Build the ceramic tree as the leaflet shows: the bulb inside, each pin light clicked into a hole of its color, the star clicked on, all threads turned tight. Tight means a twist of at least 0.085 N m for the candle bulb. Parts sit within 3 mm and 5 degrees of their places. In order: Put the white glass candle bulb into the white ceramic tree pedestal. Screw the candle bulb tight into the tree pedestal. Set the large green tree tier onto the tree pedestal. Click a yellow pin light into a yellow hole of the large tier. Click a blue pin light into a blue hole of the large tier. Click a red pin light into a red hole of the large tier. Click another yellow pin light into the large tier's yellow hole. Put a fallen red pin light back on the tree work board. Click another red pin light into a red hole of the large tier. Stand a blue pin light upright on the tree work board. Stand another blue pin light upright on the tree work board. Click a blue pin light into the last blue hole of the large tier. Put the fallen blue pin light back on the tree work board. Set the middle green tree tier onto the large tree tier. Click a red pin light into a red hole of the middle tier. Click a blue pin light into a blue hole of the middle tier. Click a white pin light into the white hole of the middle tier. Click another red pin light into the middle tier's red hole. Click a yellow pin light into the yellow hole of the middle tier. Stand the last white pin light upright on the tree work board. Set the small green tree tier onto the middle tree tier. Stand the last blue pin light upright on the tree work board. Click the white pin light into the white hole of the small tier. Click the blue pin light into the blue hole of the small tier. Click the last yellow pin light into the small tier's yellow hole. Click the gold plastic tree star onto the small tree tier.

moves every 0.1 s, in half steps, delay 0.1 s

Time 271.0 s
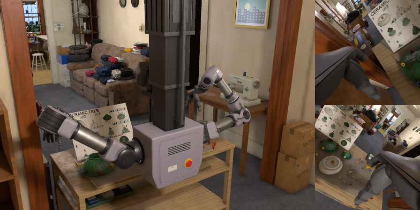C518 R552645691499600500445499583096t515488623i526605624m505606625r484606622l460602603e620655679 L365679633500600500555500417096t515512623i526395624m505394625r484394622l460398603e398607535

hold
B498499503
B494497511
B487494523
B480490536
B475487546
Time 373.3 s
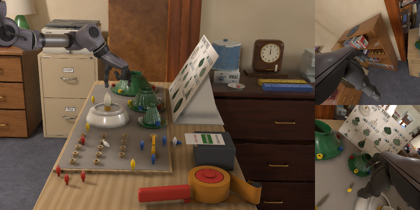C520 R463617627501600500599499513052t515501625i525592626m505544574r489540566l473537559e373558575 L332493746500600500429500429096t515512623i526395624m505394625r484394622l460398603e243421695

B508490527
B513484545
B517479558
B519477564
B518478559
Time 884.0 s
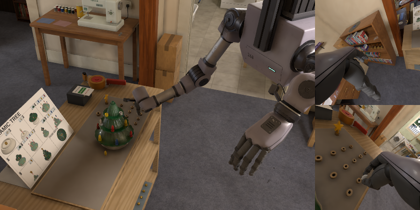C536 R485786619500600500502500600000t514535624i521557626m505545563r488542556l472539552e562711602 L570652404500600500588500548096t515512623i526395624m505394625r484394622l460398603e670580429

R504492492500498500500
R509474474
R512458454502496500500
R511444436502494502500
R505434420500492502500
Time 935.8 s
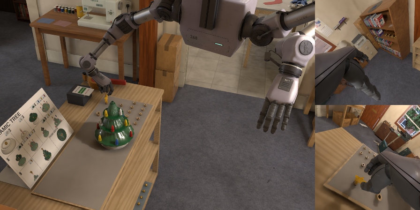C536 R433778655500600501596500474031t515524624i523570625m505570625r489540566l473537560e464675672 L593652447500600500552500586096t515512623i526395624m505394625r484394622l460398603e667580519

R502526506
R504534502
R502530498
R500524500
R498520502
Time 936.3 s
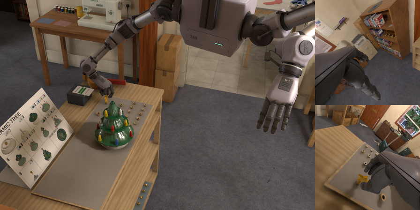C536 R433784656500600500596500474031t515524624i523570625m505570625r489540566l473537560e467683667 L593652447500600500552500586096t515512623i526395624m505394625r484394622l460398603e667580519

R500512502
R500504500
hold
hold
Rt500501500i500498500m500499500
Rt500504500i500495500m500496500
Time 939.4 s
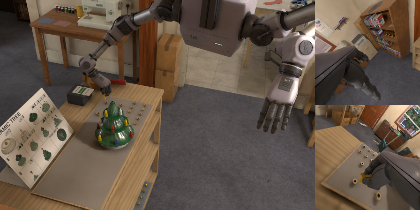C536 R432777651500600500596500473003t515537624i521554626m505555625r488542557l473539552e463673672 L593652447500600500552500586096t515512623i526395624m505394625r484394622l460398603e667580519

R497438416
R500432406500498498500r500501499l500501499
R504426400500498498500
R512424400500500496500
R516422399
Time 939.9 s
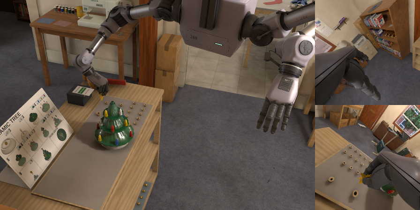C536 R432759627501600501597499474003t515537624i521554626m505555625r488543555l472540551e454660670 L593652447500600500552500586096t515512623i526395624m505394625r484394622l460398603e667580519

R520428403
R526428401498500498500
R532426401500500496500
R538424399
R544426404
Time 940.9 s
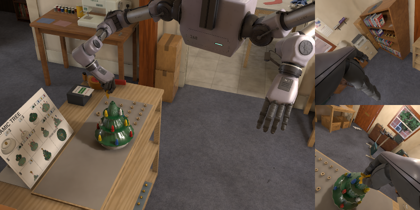C536 R450722580504600502597497474003t515537624i521554626m505555625r488543555l472540550e452672657 L593652447500600500552500586096t515512623i526395624m505394625r484394622l460398603e667579519

R529484467
R517494483
R506498494
hold
hold
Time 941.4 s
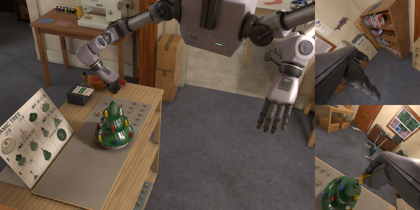C536 R455719575504600502597496474003t515537624i521554626m505555625r488543555l472540550e454678653 L593652447500600500552500586096t515512623i526395624m505394625r484394622l460398603e667580519

hold
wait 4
R498508500500502500500
R498516502500504500500
R498518504
R498516504
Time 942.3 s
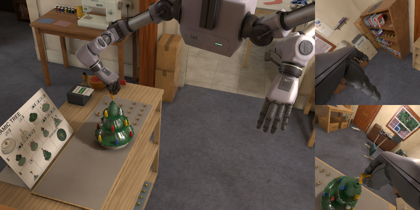C536 R455721575504600502596496473003t515537624i521554626m505555625r488543555l472540550e455679653 L593652447500600500552500586096t515512623i526395624m505394625r484394622l460398603e667580519

R500514500
R500512500
hold
hold
hold
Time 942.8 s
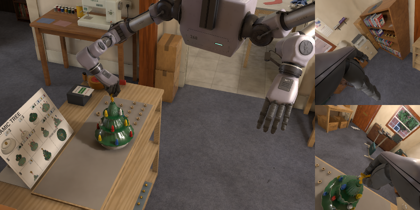C536 R455724575504600502596496473003t515537624i521554626m505555625r488543555l472540550e456681653 L593652447500600500552500586096t515512623i526395624m505394625r484394622l460398603e667580519

R502502500
hold
R502504500
R500504500
R502504502
R500504502
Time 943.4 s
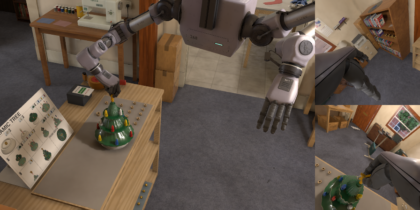C536 R455725575504600502596496473003t515537624i521554626m505555625r488543555l472540550e456682653 L593652447500600500552500586096t515512623i526395624m505394625r484394622l460398603e667580519

R500504502
R500504500
R500504500
R502506500
hold
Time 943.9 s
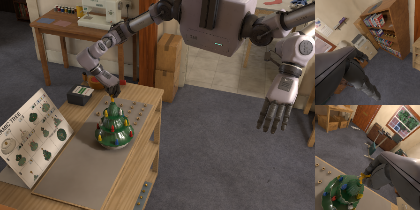C536 R455726575504600501596496473003t515537624i521554626m505554625r488543555l472540550e457682653 L593652447500600500552500586096t515512623i526395624m505394625r484394622l460398603e667580519

hold
Rm500493497
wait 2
R500500500
R500498500
R500498500
R498496500
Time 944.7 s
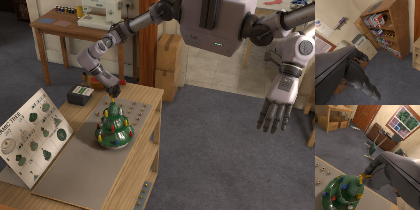C536 R455725575504600502596496473003t515536624i521554626m505554625r488543555l472540550e457682653 L593652447500600500552500586096t515512623i526395624m505394625r484394622l460398603e667580519

hold
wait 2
Rt502514495i499490496m500494497
Rt501505499i500497499m500498499
Rt500499500i500501500m500501500
hold
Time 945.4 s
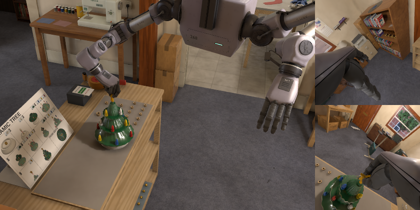C536 R455725575504600502596496473004t515535624i521554626m505555625r488543555l472540550e456682653 L593652447500600500552500586096t515512623i526395624m505394625r484394622l460398603e667580519

Ri500501500m500501500
Rt500500499i500501500m500501500
Rt500498500i500503500m500503500
Rt500493500i501508500m500507500r500499503l500499503
Rt500489500i501511499m500510500r500497506l500499504
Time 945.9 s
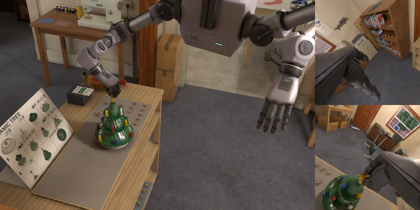C536 R455725575504600502596496473012t515532624i521559626m505559625r488543556l472540551e456681653 L593652447500600500552500586096t515512623i526395624m505394625r484394622l460398603e667580519

Rt500488500i501512499m500512500r500497507l500499504
Rt500488500i501512500m500512500r500498506l500499505
Rt500489500i501512500m500512500r500500505l500499504
Rt500489500i501511500m500511500l500499504
Rt500489500i501511500m500511500
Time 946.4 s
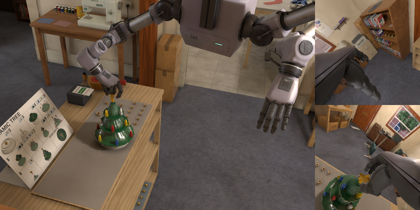C536 R455725575504600502596496473044t515516624i523576625m505575625r489540564l473538558e456681653 L593652447500600500552500586096t515512623i526395624m505394625r484394622l460398603e667580519

Rt500488500i501511500m500511500r500500501
Ri501509500m500509500
Rt500496500
hold
R500498500
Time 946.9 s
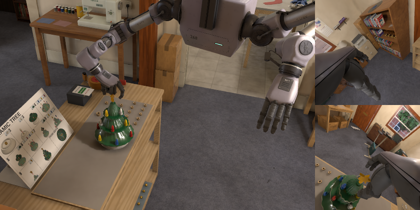C536 R455725575504600502596496473071t515504624i524589625m505589625r489540566l473538559e456681653 L593652447500600500552500586096t515512623i526395624m505394625r484394622l460398603e667580519

R502480498
R504460494
R511444486
R523438477
R535436465
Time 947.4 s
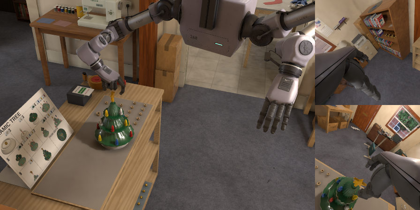C536 R457716573504600502596496473071t515504624i524589625m505589625r489540566l473538559e453677653 L593652447500600500552500586096t515512623i526395624m505394625r484394622l460398603e667580519

R542438458
R540448456
R536458459
R529468467
R521474477
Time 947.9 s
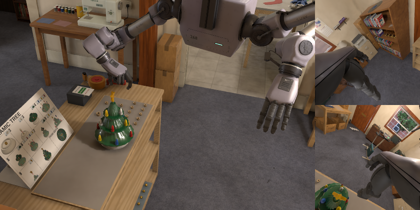C536 R466702563504600501596496473071t515504624i524589625m505589625r489540566l473538559e454685640 L593652447500600500552500586096t515512623i526395624m505394625r484394622l460398603e667579519

R512484488
hold
hold
hold
hold
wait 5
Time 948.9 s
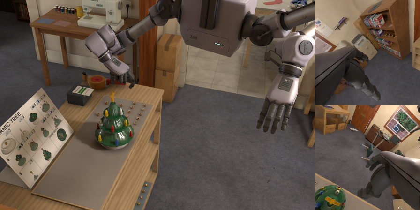C536 R468700561504600502596496473071t515504624i524589625m505589625r489540566l473538559e456689634 L593652447500600500552500586096t515512623i526395624m505394625r484394622l460398603e667580519

R500500498
hold
hold
hold
hold
hold
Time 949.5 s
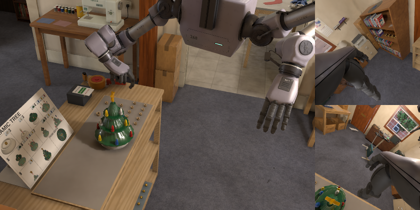C536 R468700561504600502596496473071t515504624i524589625m505589625r489540566l473538559e456689634 L593652447500600500552500586096t515512623i526395624m505394625r484394622l460398603e667580519

hold
hold
hold
hold
hold
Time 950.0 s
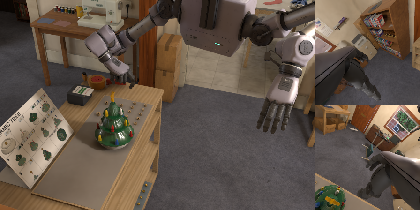C536 R468700561504600502596496473071t515504624i524589625m505589625r489540566l473538559e456689634 L593652447500600500552500586096t515512623i526395624m505394625r484394622l460398603e667580519

done
